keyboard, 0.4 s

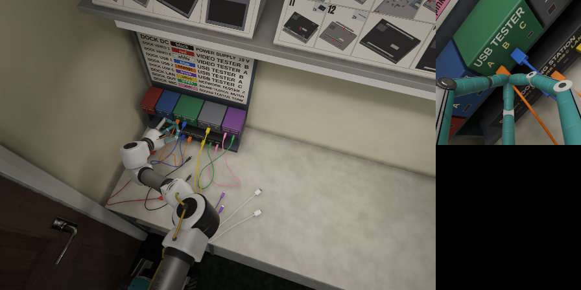R -185 940 593, 36 54 76, 1 81 -58, 0, tips 0 -6 199, 4 4 200, -5 3 200. Base. Camera 1097, 1 88 47, 100 -1 0

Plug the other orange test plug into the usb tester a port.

> d3 r1 w5 j1
